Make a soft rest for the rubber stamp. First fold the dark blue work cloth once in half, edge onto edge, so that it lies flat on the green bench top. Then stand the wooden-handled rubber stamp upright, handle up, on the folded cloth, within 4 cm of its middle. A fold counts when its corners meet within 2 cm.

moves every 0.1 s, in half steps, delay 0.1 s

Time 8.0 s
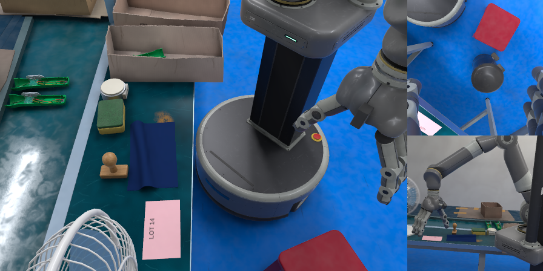C552 R565612335500600500572500431152t500408676i530590678m500590678r470590678e555493420

hold
Ri500503499r500503499
Ri500513494r500513494
Ri500520490r500520490
Ri500528483r500528483
Ri500522485r500522485
Ri500512491r500512491
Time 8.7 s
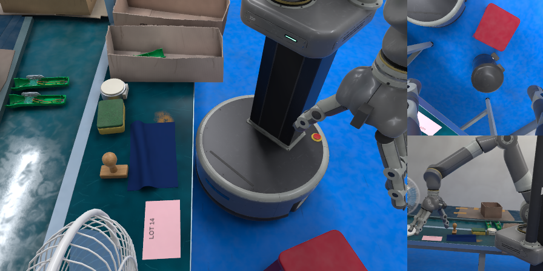C552 R565612335500600500572500431152t500407676i530615665m500590678r470615665e555493420

Ri500506495r500506495
Ri500503497r500503497
Rt500501500m500499500
R488502505500504500500t500509500m500491500
R468506512500512500500t500512500m500488500
R445508519500518500500t500511499m500489499
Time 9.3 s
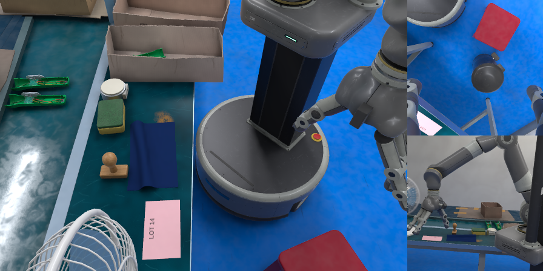C552 R563612335500600500570500429149t500413677i530621660m500584679r470621660e555493420

R428512526500518500500t500509499m500490499
R417516529500518500500t500507500m500489500
R409516531500518500500t500507500m500488500
R406516532500518500500t500507500m500488500
R408518533500518500500t500507500m500488500
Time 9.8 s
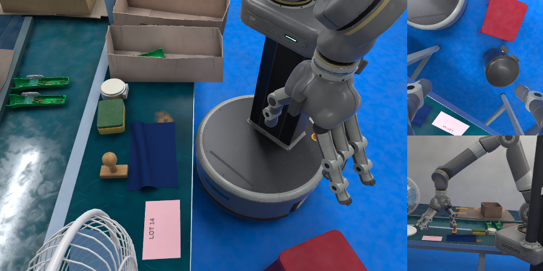C552 R542616343500600500557500418117t500426676i530621660m500566678r470621660e549491425

R408518533500518500500t500508500m500488500
R408518533500518500500t500508499m500488500
R408520533502518501500t500509499m500488500
R408522533502518501500t500509500m500489500
R409522531499516502500t500509500m500495500
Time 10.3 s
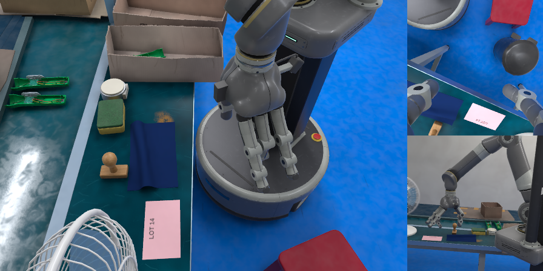C552 R519621351501600500543500410091t500436676i530621660m500550678r470621660e544492425

R409522531499518502500t500510500m500496500
R409524534500518500500t500510500
R409526531500518500500t500510500
R411526530499518502500t500503500m500494499
R419528530501518503500t500511499i500500499m500479496r500500499
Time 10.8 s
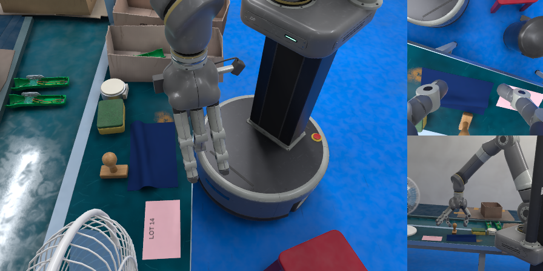C552 R491628360501600500526500403070t500450676i530621660m500543678r470621660e532496423

R430530527502518501500t500505500i500504497m500501500r500504497
R438530520500518500500t500510499i500503498m500494499r500503498
R455530514499512502500t500501500i500503497m500511502r500503497
R473530510499506502500t500499500i500504497r500504497
R485520505
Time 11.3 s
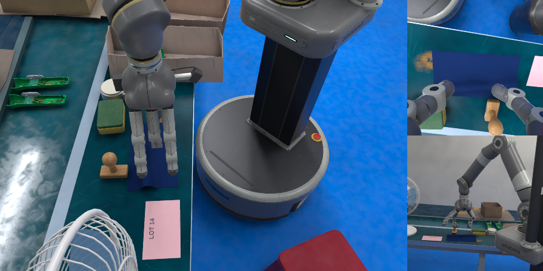C552 R475636366501600500512500401054t500458675i530622660m500535677r470622660e525500419

hold
R500500500
hold
hold
R497512498
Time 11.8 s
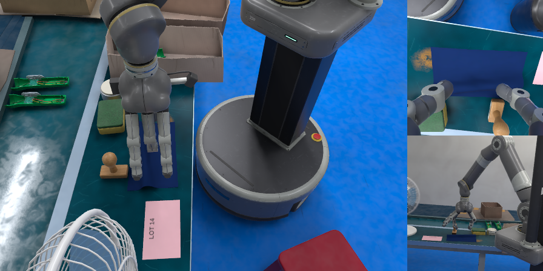C552 R474638367500600500511500401063t500456675i530624657m500542678r470624657e523501418

R491530495
R486546492
R487556490e478532467
R491554492
R493544496
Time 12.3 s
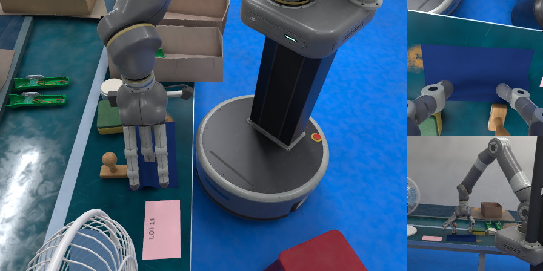C552 R471648365501600500511500401063t500455675i530624657m500542678r470624657e518506413

R496530500
R498518499
R500510500
hold
hold
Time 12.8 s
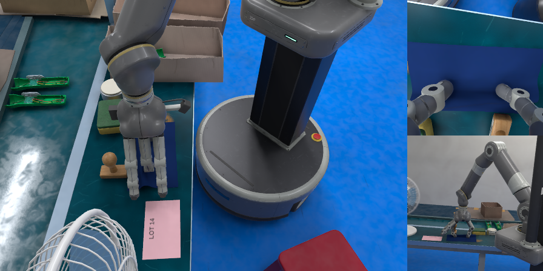C552 R470655364500600500511500401063t500455675i530624657m500541678r470624657e515510410

R500502500m500502501
R502500501
Rt500500501
hold
R500500500
Rm500502500
Rt500505500m500496500
Rm500495500
Rt500506500
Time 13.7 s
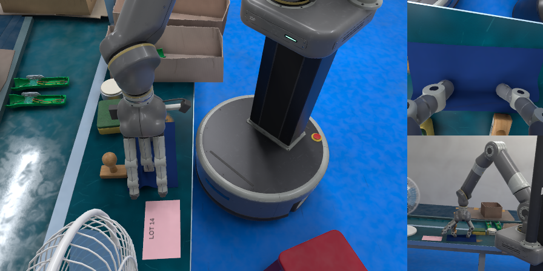C552 R470655364500600500511500401060t500458676i530624657m500540678r470624657e515510410

Rt500506500m500495500
Rt500506500m500495500
Rt500506500m500495500
Rt500506500m500494500
Rt500506500m500494500
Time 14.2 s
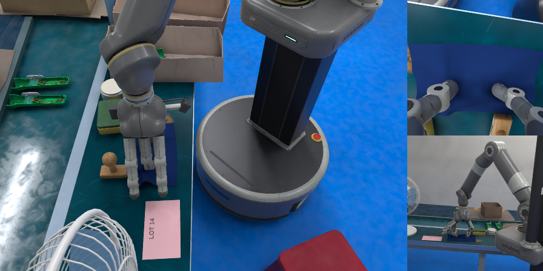C552 R470655365500600500511500401049t500463677i530624657m500535678r470624657e516510410

Rt500507500m500494500
Rt500507499m500494500
Rt500507499m500494500
Rt500507499m500494500
Rt500506500m500494500
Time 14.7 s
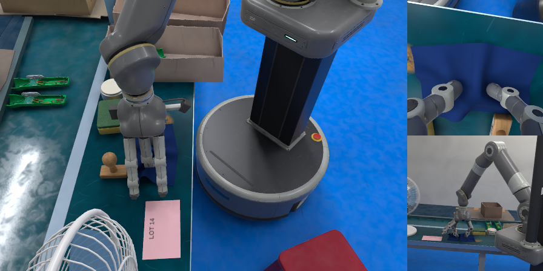C552 R470655364500600500511500401032t500471676i530624657m500526679r470624657e516510409

Rt500506500m500494500
Rt500505500m500494500
Rt500506499m500493499
Rt500506500m500493499
Rt500505500m500493499
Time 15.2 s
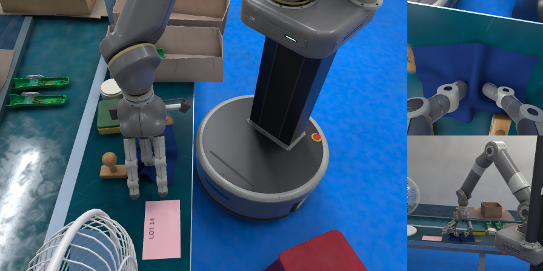C552 R470655364500600500511500401019t500477676i530624657m500520679r470624657e515510410

Rt500505500m500494500
Rt500506500m500495500
Rm500495500
Rt500501500m500494500
Rm500495500
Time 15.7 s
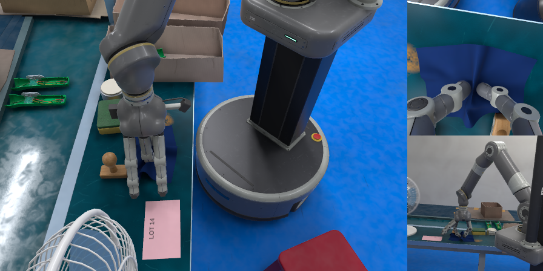C552 R470655365500600500511500401006t500482677i530624657m500512678r470624657e516510410

Rt500499499m500495500
Rm500494499
Rt500503499m500498499
Rt500506498i500498502m500495497r500498502
Rt500509498i500493506m500492496r500493506
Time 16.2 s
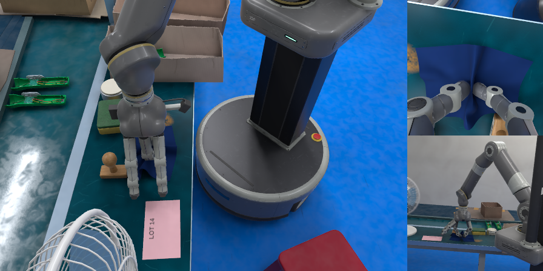C552 R470655365500600500511500401001t500482676i530624657m500506678r470624657e516510410

Rt500509497m500490495
Ri500492506r500492506
Ri500492506r500492506
Ri500492506r500492506
Ri500492505r500492505
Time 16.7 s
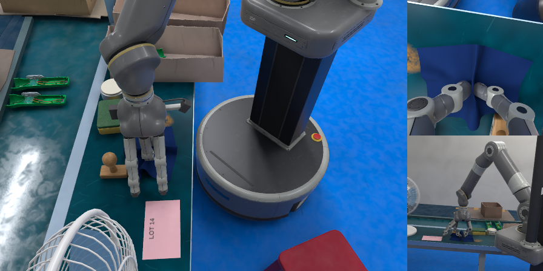C552 R470655365500600500511500401000t500483676i530613667m500506678r470613667e516510410

Ri500492505r500492505
Ri500492505r500492505
Ri500492505r500492505
Ri500492504r500492504
Ri500495502r500495502
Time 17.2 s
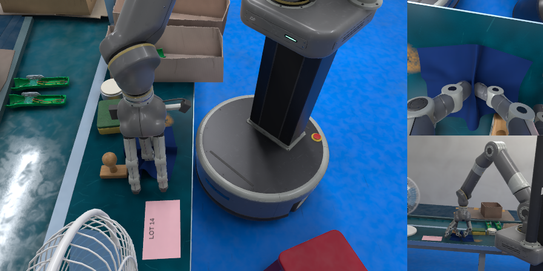C552 R470655365500600500511500401000t500483676i530602673m500506678r470602673e515510410

Ri500497501r500497501
Ri500496501r500496501
hold
Ri500498501r500498501
hold
R501496498t500511496i500502500m500485493r500502500
R502484497t500514494m500480489
R505472491502500501500t500515494i500500499r500500499
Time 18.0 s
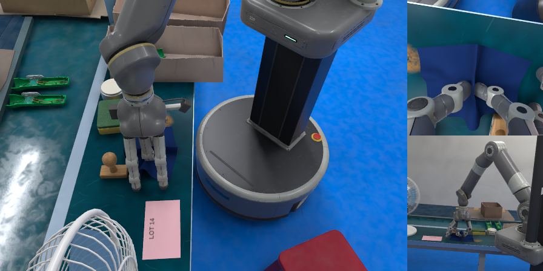C552 R470653364500600500511500401000t500483676i530596676m500506678r470596676e516510410

R509464489506500501500i500499500m500479489r500499500
R512458484507500499500i500499500r500499500
R513454482506500501500
R510456487502500501500
R507458492494500499500
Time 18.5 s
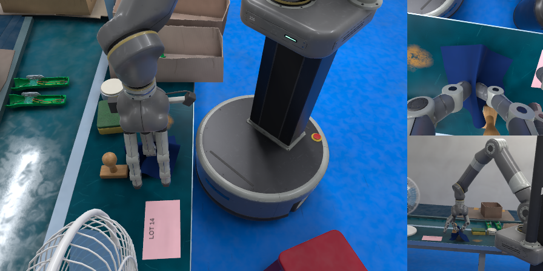C552 R473642360499600504511504401000t500483676i530595676m500506678r470595676e523505411

R504468498492500498500
R502484501
hold
hold
hold
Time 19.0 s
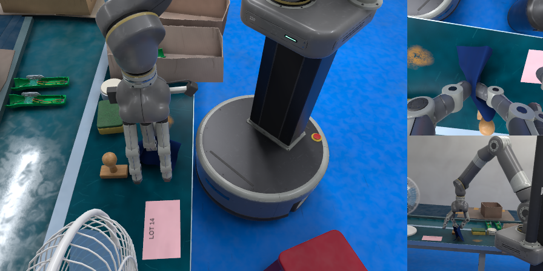C552 R474638360500600500511500401000t500483676i530595676m500506678r470595676e524503414

hold
hold
hold
hold
hold
hold
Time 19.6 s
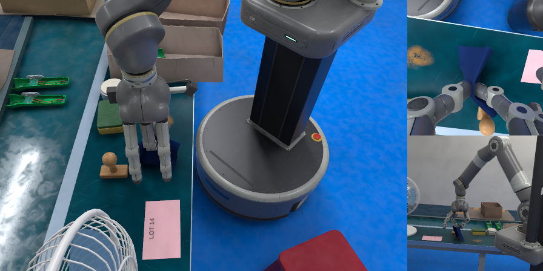C552 R474638360500600500511500401000t500483676i530595676m500506678r470595676e523503414

hold
hold
hold
hold
hold
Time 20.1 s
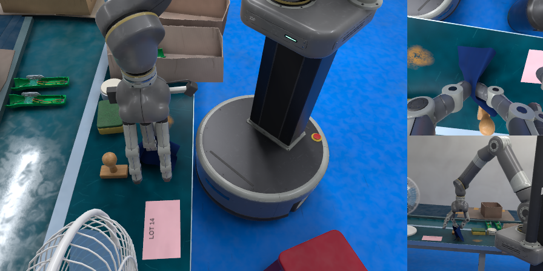C552 R474638360500600500511500401000t500483676i530595676m500506678r470595676e523503414

hold
hold
hold
hold
hold
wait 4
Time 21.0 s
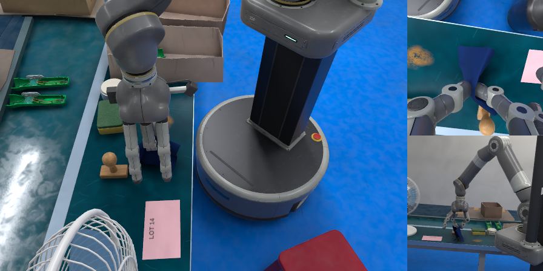C552 R474638360500600500511500401000t500483676i530595676m500506678r470595676e523503414

hold
hold
hold
hold
hold
hold
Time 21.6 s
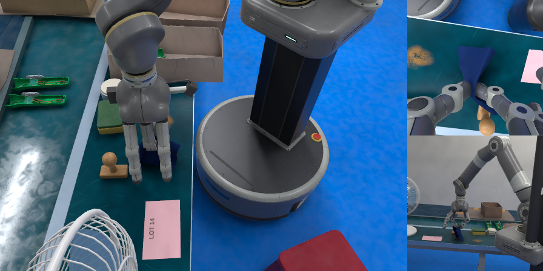C552 R474638360500600500511500401000t500483676i530595676m500506678r470595676e523503414

hold
hold
hold
hold
hold
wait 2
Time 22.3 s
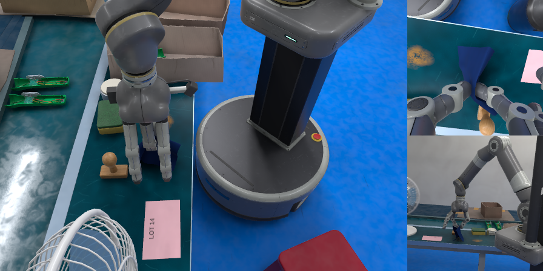C552 R474638360500600500511500401000t500483676i530595676m500506678r470595676e523503414

hold
hold
hold
hold
hold
hold
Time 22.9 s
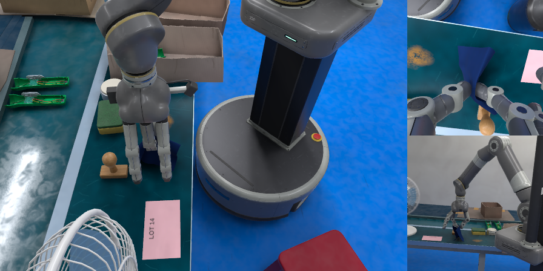C552 R474638360500600500511500401000t500483676i530595676m500506678r470595676e523503414

hold
hold
hold
R500490500
R500480500
R499478502497500501500
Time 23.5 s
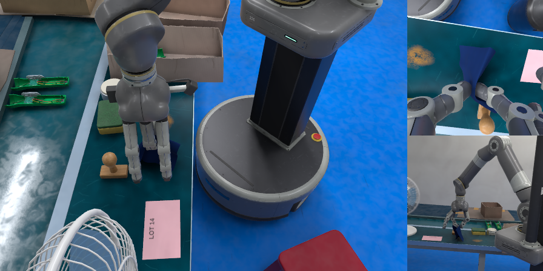C552 R474636360500600500511500401000t500483676i530595676m500506678r470595676e524502415

R500484504496500500500
R500492504
hold
hold
hold
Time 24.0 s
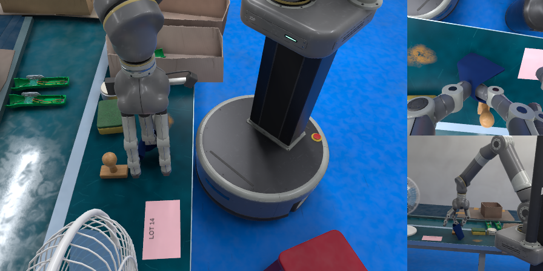C552 R474633360500600498511498401000t500483676i530595676m500506678r470595676e525501418

hold
hold
hold
hold
R499502511494500499500
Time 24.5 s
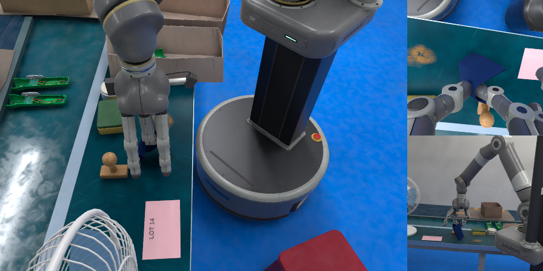C552 R474633360500600498511498401000t500483676i530595676m500506678r470595676e525501417

R496506523488500498500
R495510534485500498500
R495514536482500499500
R497520537479500497500
R495524541477500496500
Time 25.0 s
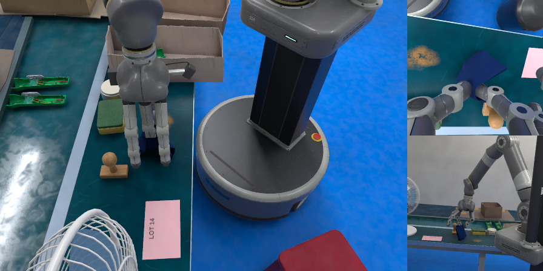C552 R473636367501599486511485402000t500483676i530595676m500506678r470595676e523498425

R494528543477500496500
R495532541477500496500e460504546
R496534539476500498500e455508546
R496534535476500498500e446514554
R495532534474500497500e439522567
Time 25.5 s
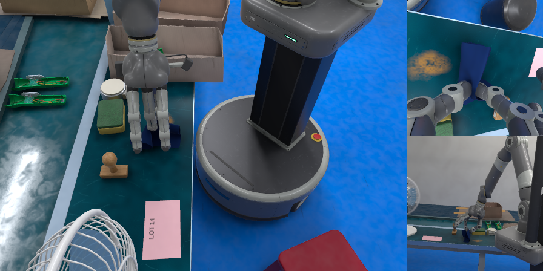C552 R472646378504593463511462408000t500484676i530595676m500506678r470595676e510499440

R496530532472500496500e438528573
R497524526474500497500
R499518518479500497500
R499510511487500499500
hold
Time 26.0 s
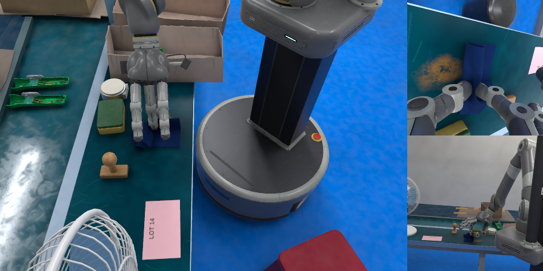C552 R471651384506584446509445417000t500484676i530595676m500506678r470595676e497505456

R500500500498500499500
hold
hold
hold
hold
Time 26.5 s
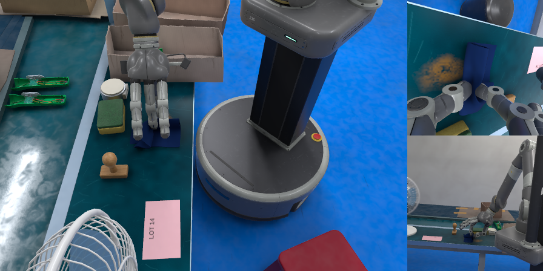C552 R471651384507583444509444418000t500484676i530595676m500506678r470595676e496507459

hold
hold
hold
hold
hold
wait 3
